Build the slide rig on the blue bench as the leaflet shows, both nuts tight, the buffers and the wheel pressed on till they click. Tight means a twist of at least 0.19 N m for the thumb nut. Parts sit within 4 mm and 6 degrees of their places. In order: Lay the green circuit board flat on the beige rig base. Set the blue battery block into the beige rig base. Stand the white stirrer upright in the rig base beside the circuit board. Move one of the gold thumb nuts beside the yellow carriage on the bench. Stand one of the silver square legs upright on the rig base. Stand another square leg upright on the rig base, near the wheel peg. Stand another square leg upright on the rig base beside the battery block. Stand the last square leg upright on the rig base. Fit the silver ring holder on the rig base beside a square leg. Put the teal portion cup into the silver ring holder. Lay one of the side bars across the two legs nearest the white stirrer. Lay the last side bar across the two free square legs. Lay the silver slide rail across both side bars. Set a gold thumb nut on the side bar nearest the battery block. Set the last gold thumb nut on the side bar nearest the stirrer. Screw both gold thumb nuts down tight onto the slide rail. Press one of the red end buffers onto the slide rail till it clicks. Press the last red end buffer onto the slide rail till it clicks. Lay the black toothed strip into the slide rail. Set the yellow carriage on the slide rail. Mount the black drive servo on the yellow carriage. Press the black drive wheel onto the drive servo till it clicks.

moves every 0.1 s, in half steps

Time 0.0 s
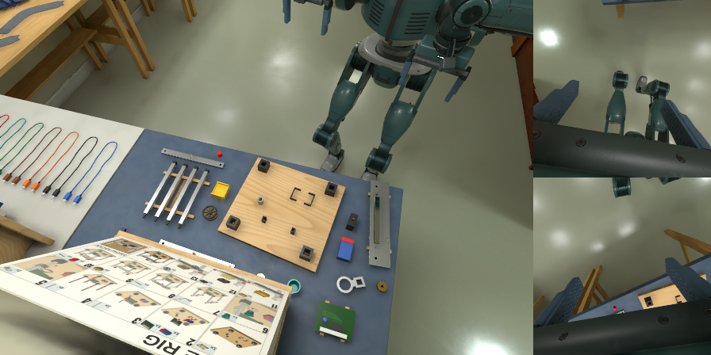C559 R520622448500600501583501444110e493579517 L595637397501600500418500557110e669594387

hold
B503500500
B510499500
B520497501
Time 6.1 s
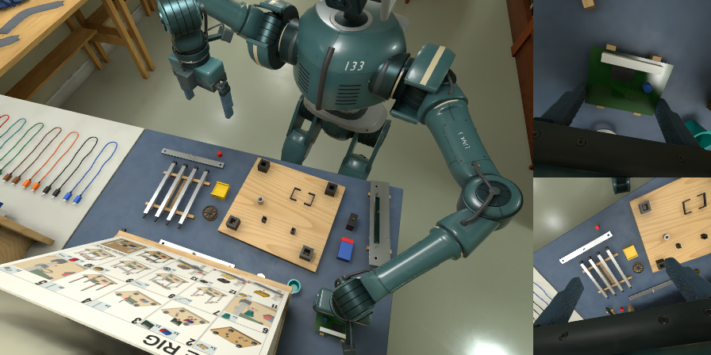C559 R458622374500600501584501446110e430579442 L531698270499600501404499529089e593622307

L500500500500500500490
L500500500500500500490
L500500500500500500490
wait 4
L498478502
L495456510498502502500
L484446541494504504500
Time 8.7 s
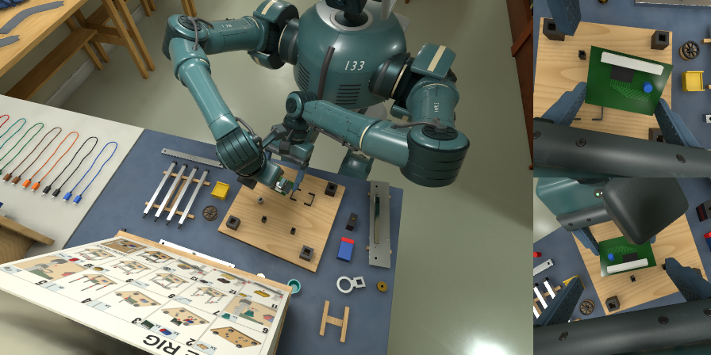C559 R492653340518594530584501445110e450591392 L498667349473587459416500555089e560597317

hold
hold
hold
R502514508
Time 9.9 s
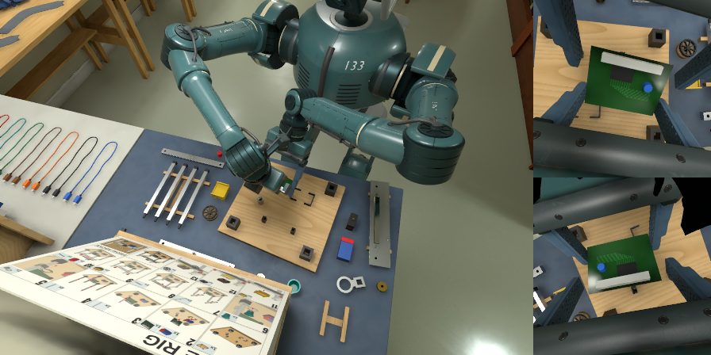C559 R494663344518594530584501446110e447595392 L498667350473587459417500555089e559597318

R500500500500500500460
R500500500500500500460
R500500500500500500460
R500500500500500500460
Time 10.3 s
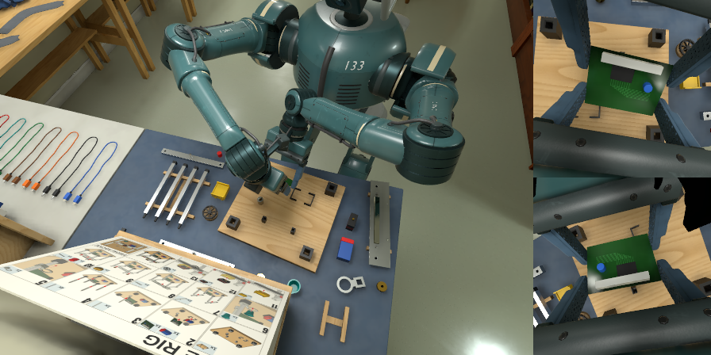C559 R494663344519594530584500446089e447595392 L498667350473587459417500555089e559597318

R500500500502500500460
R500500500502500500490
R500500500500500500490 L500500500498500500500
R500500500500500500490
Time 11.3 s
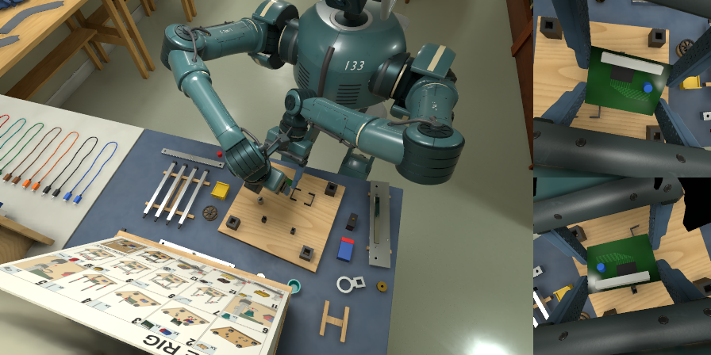C559 R494663343519594530584501446089e447595392 L498667350473587459417500555093e560597318

L506486506
L509472512
L511466517
L511466517
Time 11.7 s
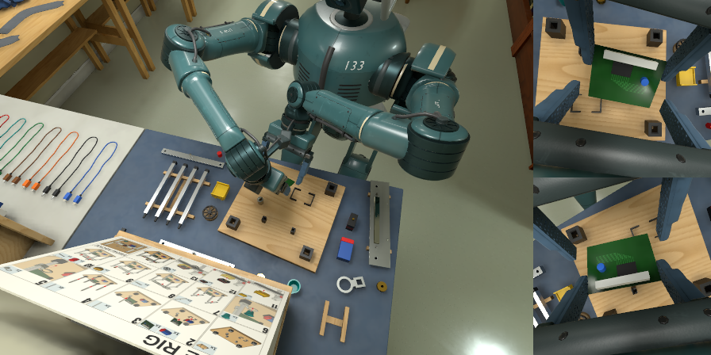C559 R494664343519594530584501446089e447595391 L499662352473587459417500555108e560594319

L511466515
L509468514
L506480508
hold
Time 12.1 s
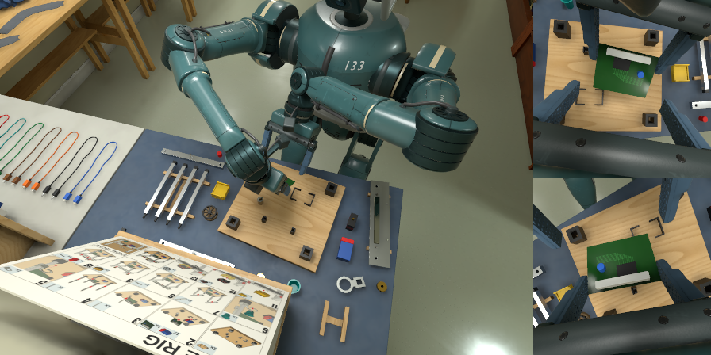C559 R494664343519594530584501446089e447595391 L501656355473587459417500555108e561590320

hold
L521502489
L543502476502500498500
L568500461506500496500
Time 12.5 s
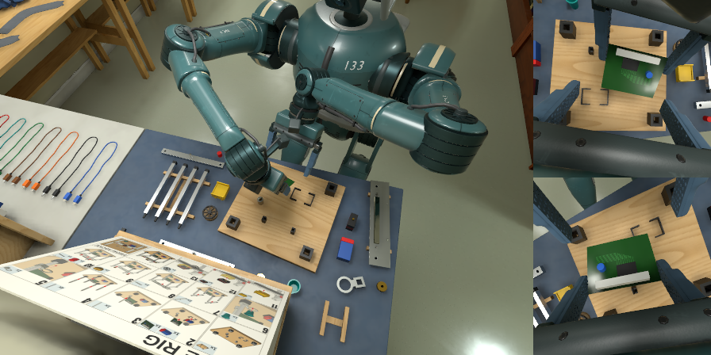C559 R494664344519594530584501446089e447595391 L506656353474587459417500555108e566591318

L587500452508500494500
L599502445508500492500e640518469
R500500498498500502500 L605502437508500492500
R503508486482498509500e504480508 L602502427508500492500
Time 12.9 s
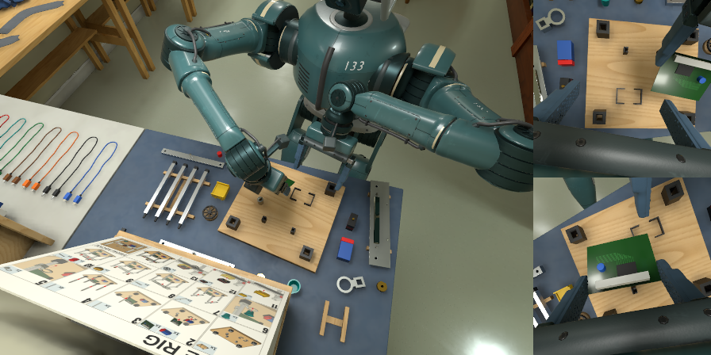C559 R494664343518594529584501446089e447595392 L525656342477591465417500556108e594595312

R505516474465496516500e505468512 L588502416508500492500
R504520468455494524500e509462514 L565502401508500492500
R502520464451492526500e515460515 L546500386508498492500
R504518462451492528500e523458511 L528500379508498492500
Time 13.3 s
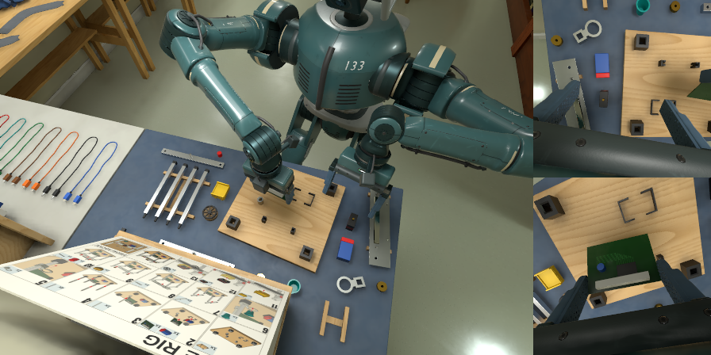C559 R495668337504600500587497450089e449588394 L540657322481594472417500556108e623606316

R504514462451494528500 L516502379508500492500
R504514462451494528500 L510500388506500494500
R504514464450492530500 L509500404506500494500
R504512466452492532500 L506500426
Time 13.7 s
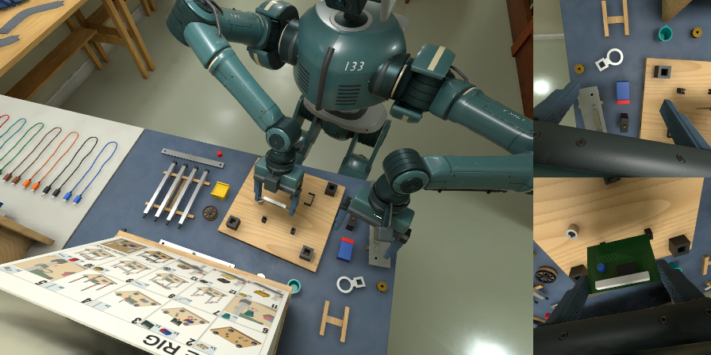C559 R496671329485592465590497456089e458579394 L543657300484596479417499556108e627610318

R504512468454494530500 L503500448502500498500
R503520478467496520500 L501498472
R505526486479498511500
R502518494
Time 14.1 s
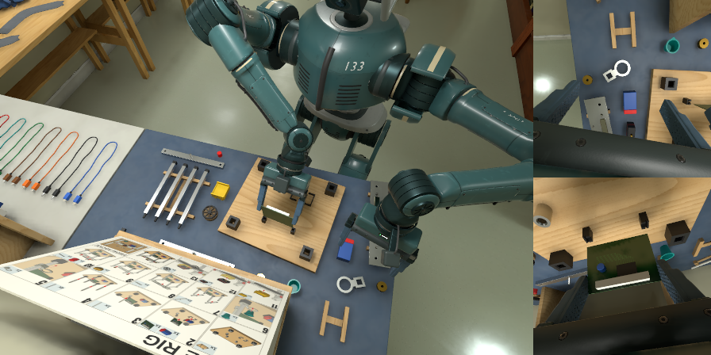C559 R497675325475578443591500459089e469578389 L544657293485597480417499556108e626611317

R500506498496500502500 L498500500
hold
hold
hold
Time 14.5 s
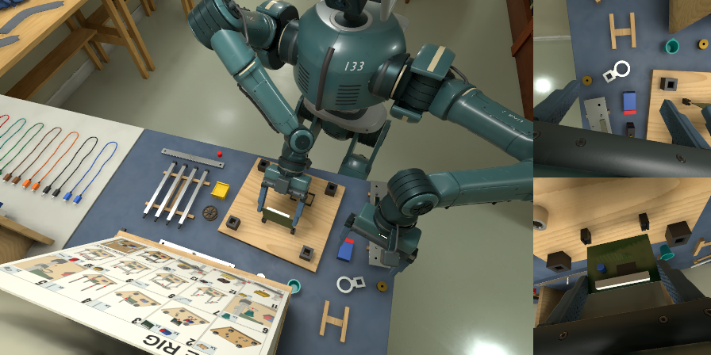C559 R497676324474577441591500459089e469579389 L544657293485597480417499556108e626611317

R500502502502500500500
R500506502502498500500
R500508502
R500508502
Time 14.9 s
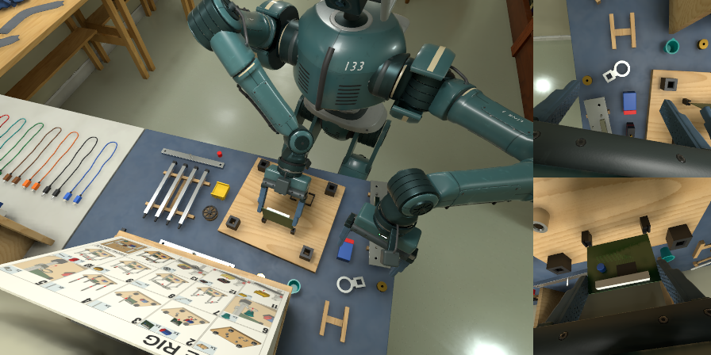C559 R497677325475577442592500460089e469579388 L544657293485597480417499556108e626611317

R500508502
R500510502
R500510500
R500510500
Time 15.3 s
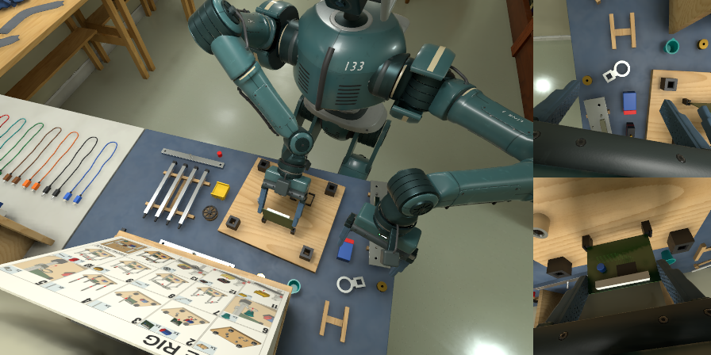C559 R497679325475577442592500460089e469580387 L544657293485597479417499556108e626611317

R500508500
R500510500e490514493
R500510500e484520493
R498510500e484520493
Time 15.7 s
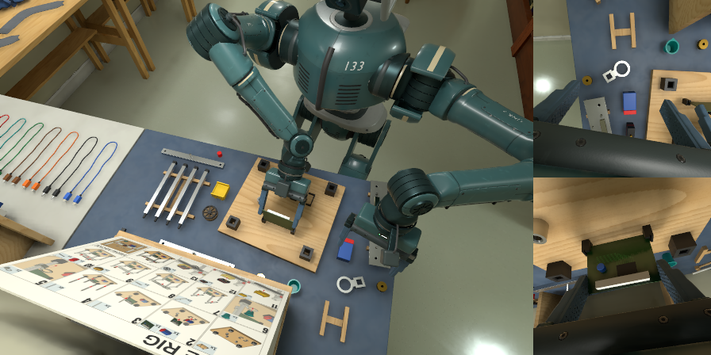C559 R497681325475577442592500460089e468583386 L544657293485597479417499556108e626610317

R500510500e490514495
R500510500500500502500
R500510500
R500508500
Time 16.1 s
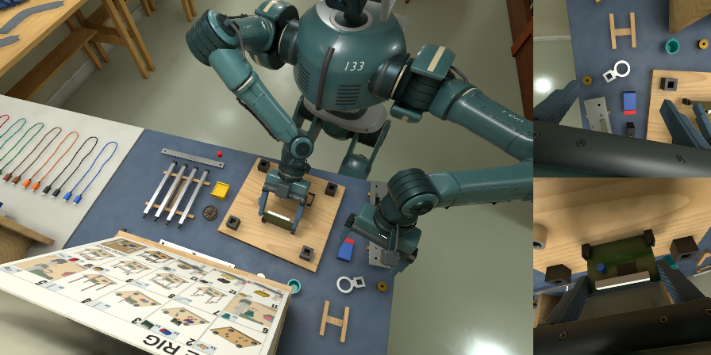C559 R497683325474577442592501460089e467585385 L544657293485597480417499556108e626611317

R498506502
hold
hold
R500500500500500500500
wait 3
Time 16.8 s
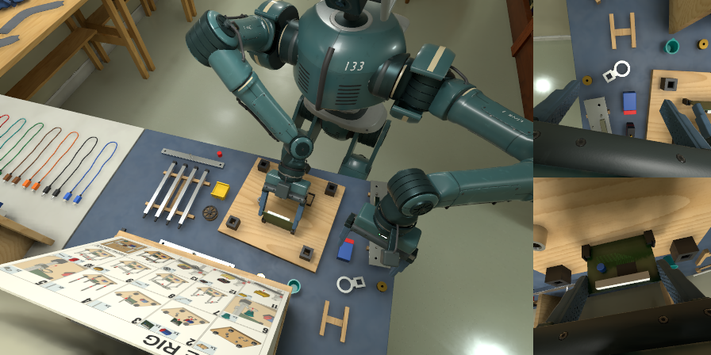C559 R497683325475577441592500460089e467586385 L544657293485597480417499556108e626611317

R500500500500500500510
hold
hold
hold
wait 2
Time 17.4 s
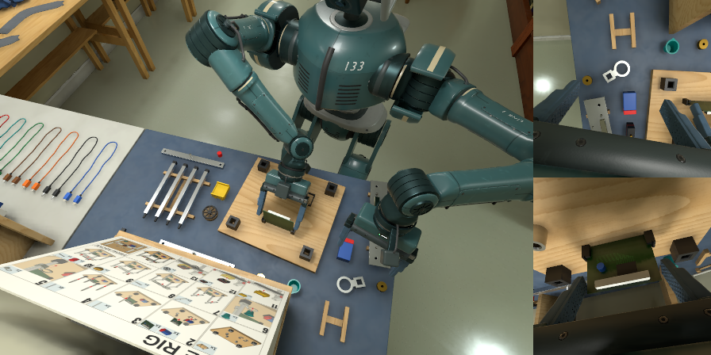C559 R497683325475577441592500460099e467586385 L544657293485597479417499556108e626611317

R505486512502500500500 L501516510500496500460
R509468528 L501534524500492500460
R494446542 L500552538500488500460
R468436546 L500564544500484500460
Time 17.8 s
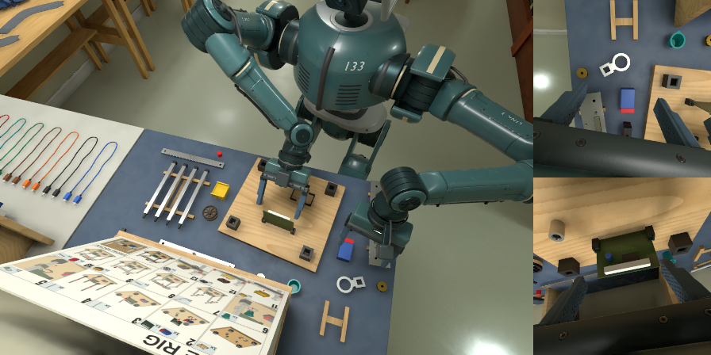C559 R496675331474577442592501460099e465580389 L544665299487597478414499550086e626612317

R437430549 L499578552500480498462
R420432546e441448599 L497582556500480500500
R408434545 L497580552500480500500
R406434543e420486618 L498568542500484500500
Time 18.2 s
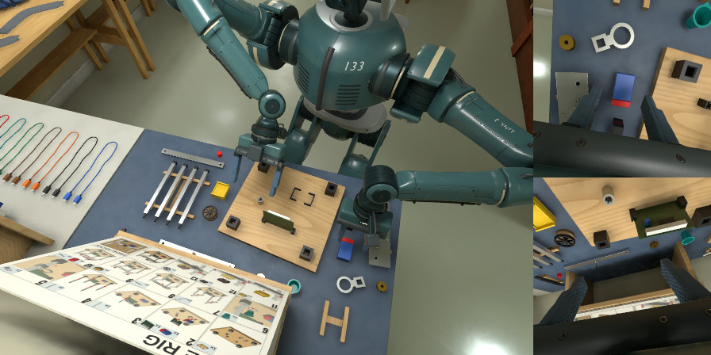C559 R479661341474577442592501461099e453570409 L543681309491597476407500537052e623617315

R404436543e402520623 L499552524500490500500
R404438543e399548625 L498538508
R406438543e418556624 L498522500500498500500
R406438541e438556619
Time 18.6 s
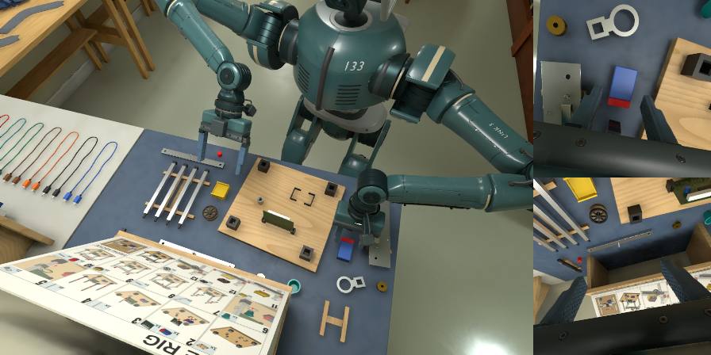C559 R459647349475577442592500461099e432577435 L543688311492597476406500534052e621620313

R414442538e463546602
R428452532e476542581
R447464523e481540553
R461474516
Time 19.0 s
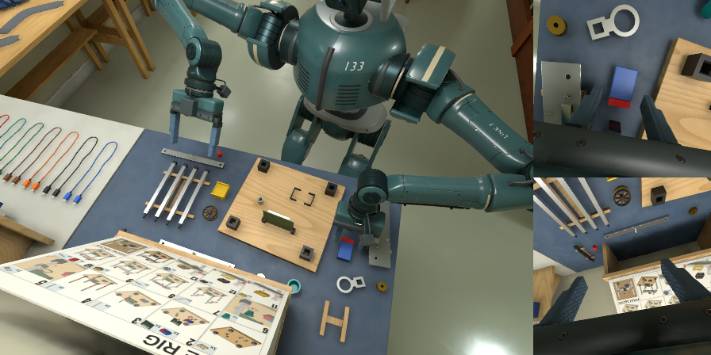C559 R445638355474577442592501460099e425587453 L543688311492597476406500534052e621620313

R480488507
hold
R500500500
hold
L500502500
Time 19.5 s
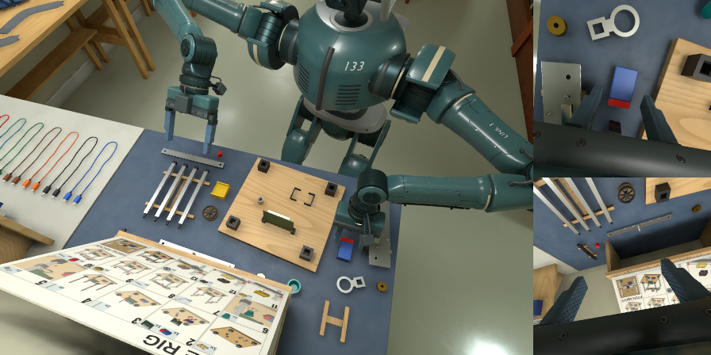C559 R443637355474577442592501460099e425589455 L543688311492597476406500534052e621620313

L498510496
L496522494
L496530492
L496534492e492504496
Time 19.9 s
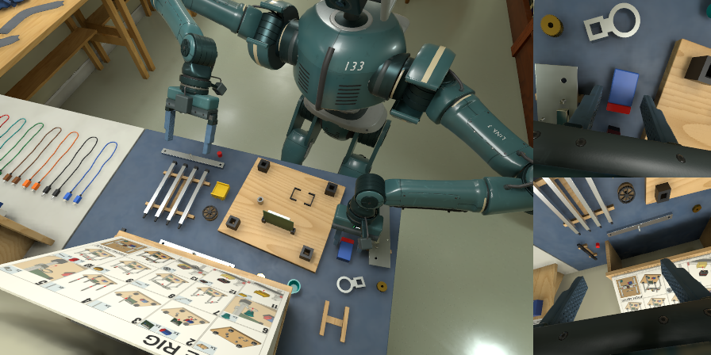C559 R443637355474577442592501460099e425589455 L543692310492597476406500534052e620621313

L496530492
L496520494
L500510498
hold
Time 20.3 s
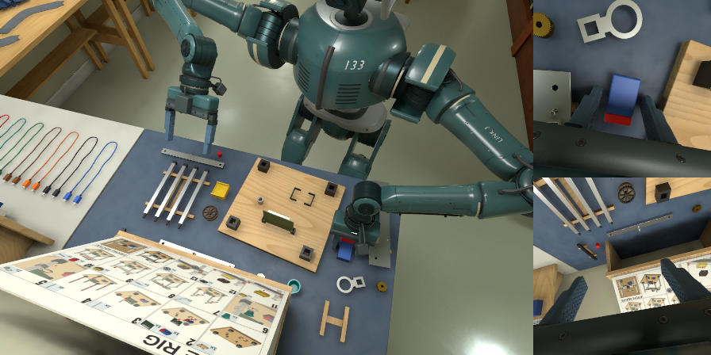C559 R443637355474577442592501460099e425588455 L542697309492597476406500534052e618622312

hold
L500500500500500500460
L500500500500500500460
L500500500500500500460
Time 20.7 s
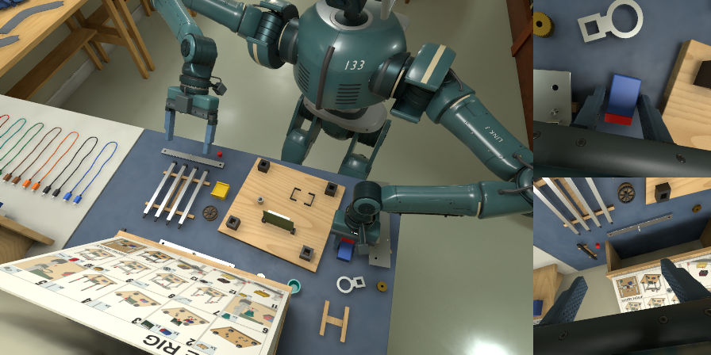C559 R443637355474577442592501460099e425588455 L542697309492597476406500534040e618622312

L500500500500500500460
hold
hold
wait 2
L500480502502498500500
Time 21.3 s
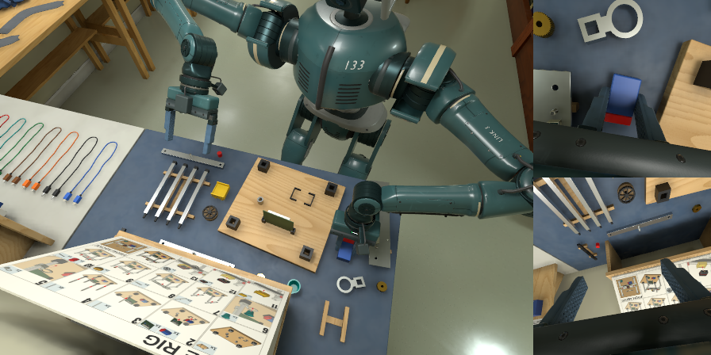C559 R443637355474577442592501460099e425588455 L542697309491597476406500534033e618622312

L496460506502494500500
L485458521504478500500
L474470541506460500500
L467482552506448500500
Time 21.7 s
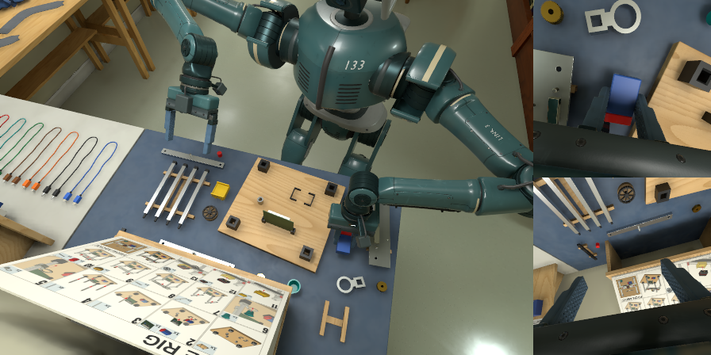C559 R443637355474577442592501460099e425588455 L539689313495597478402499518033e614620311

L465490554506444500500
L465492554506442500500e423494486
L465492554506440498500e418492490
L465492554504440498500
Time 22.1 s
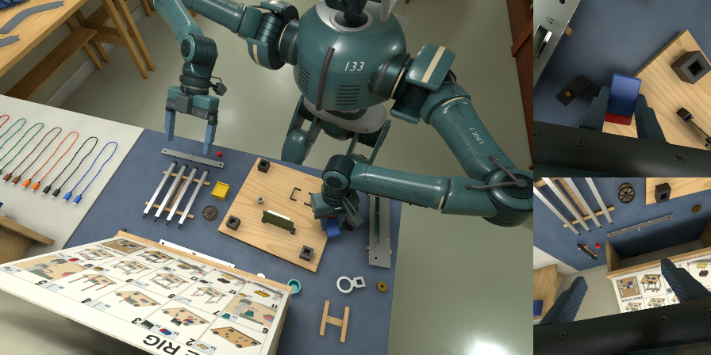C559 R443637355474577442592501460099e425589455 L532687324505598481403500477033e598619307

L465492554502442500500
L467494554500442498500
L465492554500442498500
L465494554498442496500
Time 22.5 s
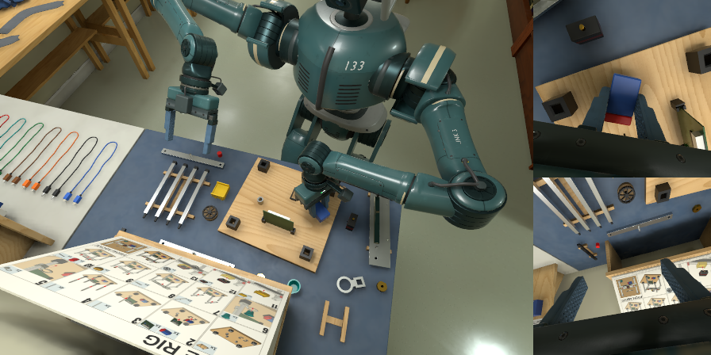C559 R443637355474577442592501460099e425588455 L525686335513598486421502439033e582619307

L467494554496444496500e427498512
L467496552496444496500e429496516
L469500549494448496500
L476510537496462498500
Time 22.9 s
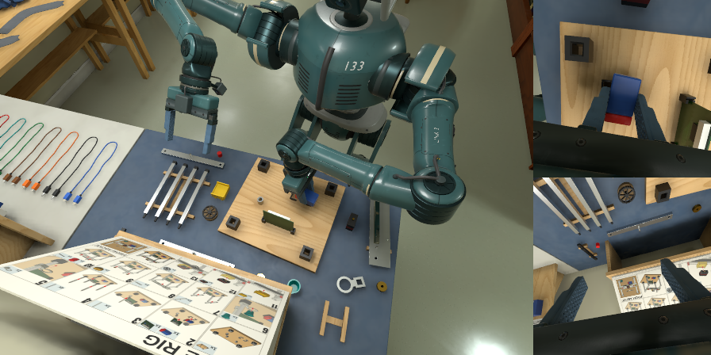C559 R443637355474577442592501460099e425588455 L518685346522597489451502413033e567619310

L487520521498480500500
L496516508500492500500
hold
L500500500
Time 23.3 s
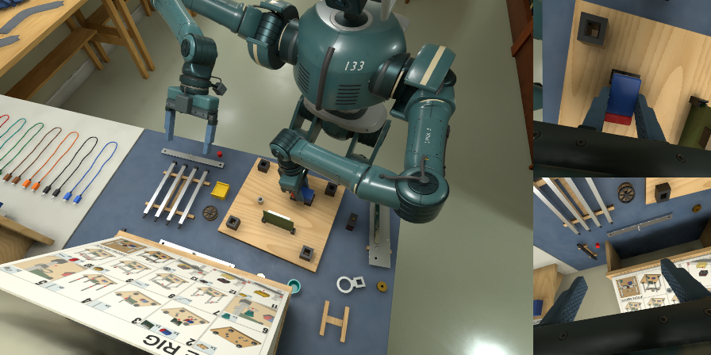C559 R443637355474577442592501460099e425588455 L516688349524597491459501409033e563621311

hold
L500498500500500498500
L500500500504500492500
L500502500509502486500
L500502500511502483500
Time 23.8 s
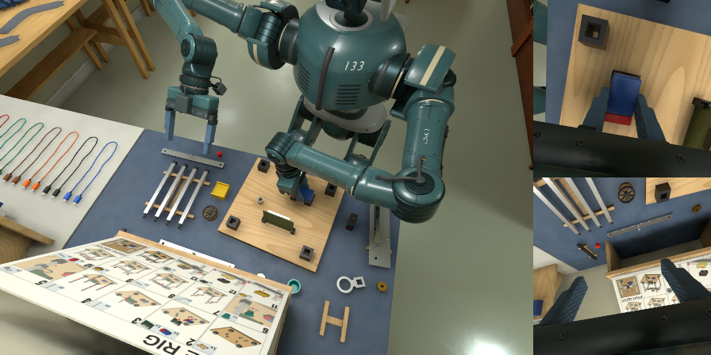C559 R443637355474577442592501460099e425589455 L516688349530595495459508409033e562622312

L502502500511502483500
L502504500509500486500
L500508498504500492500
L496506498502500496500
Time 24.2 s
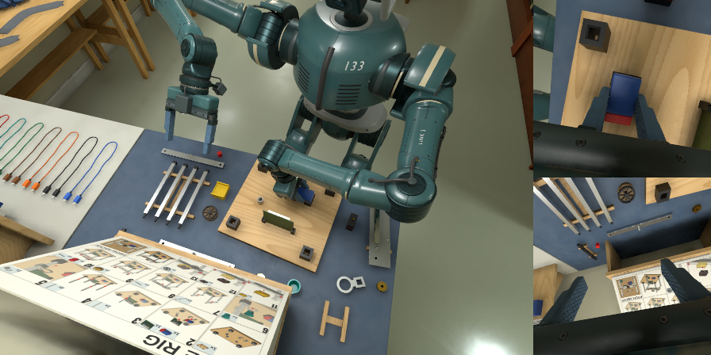C559 R443637355474577442592501460099e425588455 L516689349538592500460516410033e560624312

L494504498500500500500
L496504500494500508500
L498506500489500517500
L498508500487500521500
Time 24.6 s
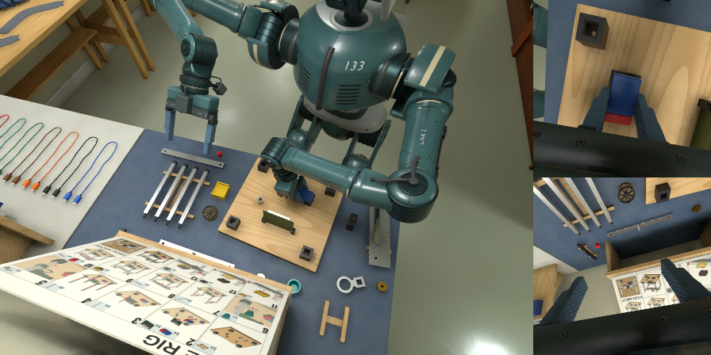C559 R443637355474577442592501460099e425588455 L516690349531595495459509409033e560624312

L500506500487500519500
L500506500491500514500
L500506500496500508500
hold
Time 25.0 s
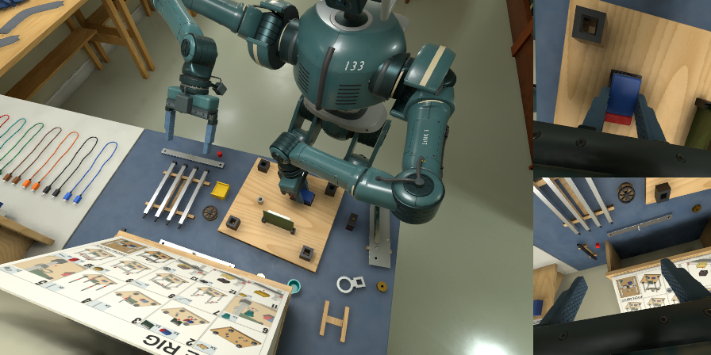C559 R443637355474577442592501460099e425589455 L516691349524597490459500409033e563623311

hold
L500502500500500500510
hold
hold
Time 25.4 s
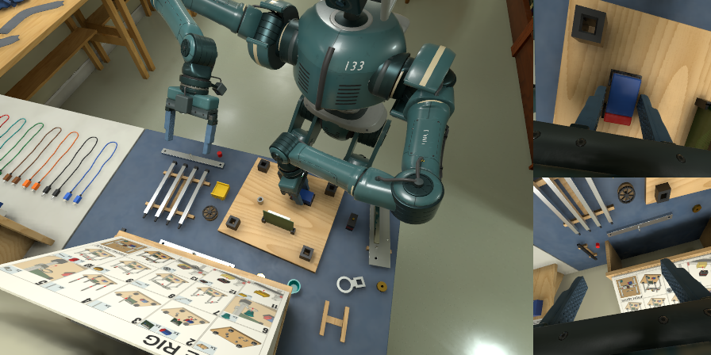C559 R443637355474577442592501460099e425589455 L516692349524596489459500409043e562623311

hold
hold
hold
L496478500500500502500
L494460492500498504483
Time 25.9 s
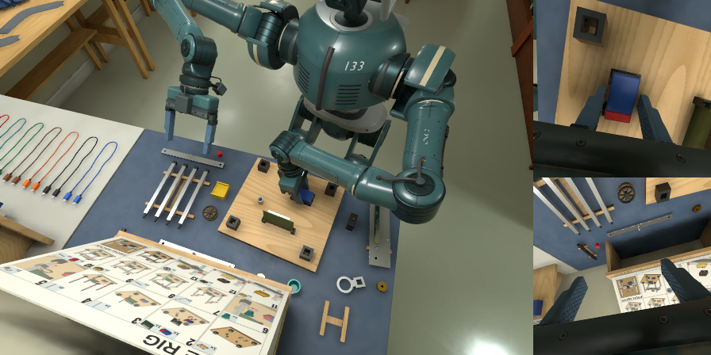C559 R443637355474577442592501460099e425589455 L515689349523597489459500409043e563623311

L502462456497494514500
L514480417497488524500
L522490391496486532500
L524496383496484536500
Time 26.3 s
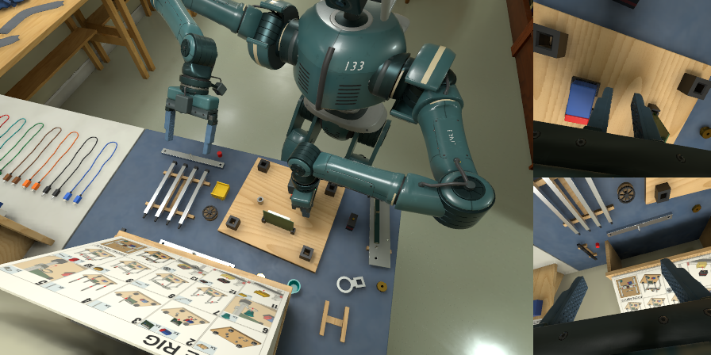C559 R443637355474577442592501460099e425589455 L519685331506599488468491406026e580619307

L526500383498484536500
L526500381498484536500
L526500381500484536500
L526498381500482536500
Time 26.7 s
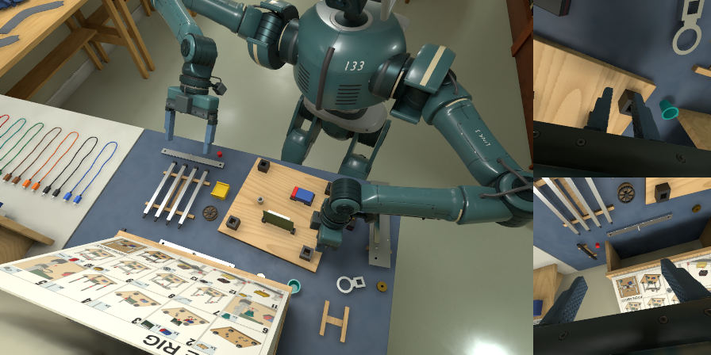C559 R443637355474577442592501460099e425589455 L524685307481597487483484403026e607623308

L526498379502482538500
L526498381504484538500e575510526
L526498383506486536500
L526500381506486536500
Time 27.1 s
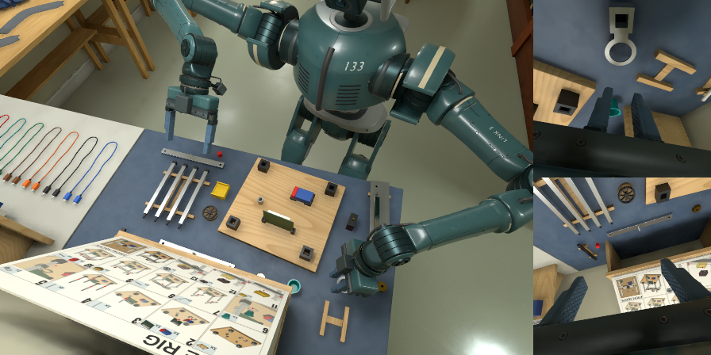C559 R443637355474577442592501460099e425589455 L530684282457589487499485401026e623626314

L526504383506486536500
L528508383508486536500
L528510383510486537500
L526512387510488537500
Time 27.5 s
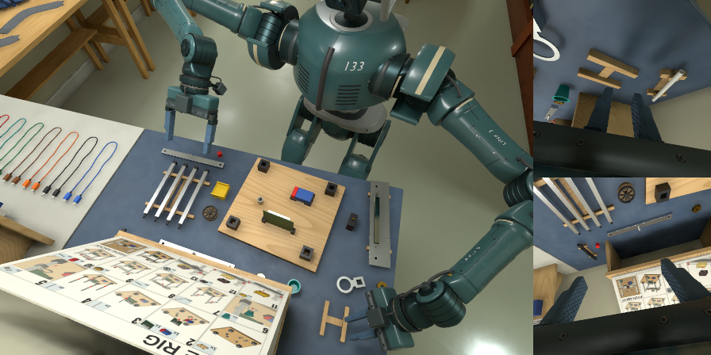C559 R443637355474577442592501460099e425589455 L536686257436576487512493401026e626631316

L521514399508490532500
L515516411509492528500
L499518440507496518500
L488518469504498508500
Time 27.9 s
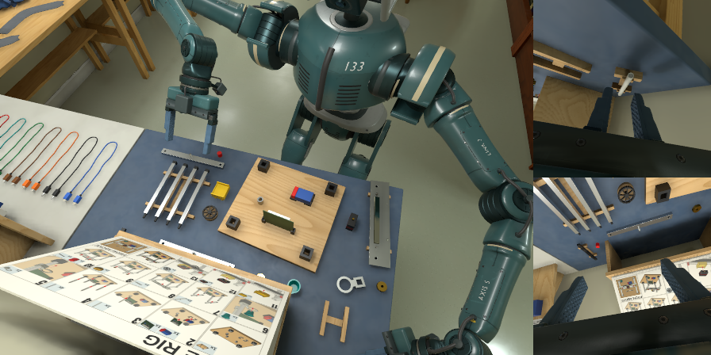C559 R443637355474577442592501460099e425589455 L538689241424564487517501402026e617639313

L487512489
hold
hold
hold
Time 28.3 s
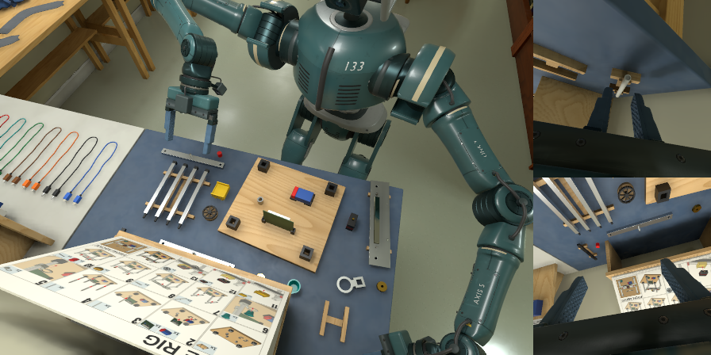C559 R443637355474577442592501460099e425589455 L537690240424564487518501402026e614640312

L490506499500500502500
L478512497
L472520497
L472522495
